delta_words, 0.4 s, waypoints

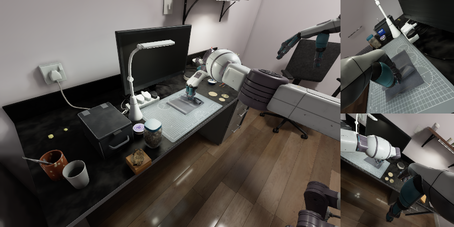R 580 194 683, 0 100 0, -71 0 71, 119, tips 21 -14 152, 30 130 154, 6 130 155. L 162 497 816, 0 100 0, 70 0 72, 0, tips 20 -50 154, 30 -65 155, 5 -62 155. Camera 530, 4 61 79, 100 -6 0

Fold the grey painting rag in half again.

R right 0 L right 9 down 6 away 9 open 23t501514500i500485500m501481500
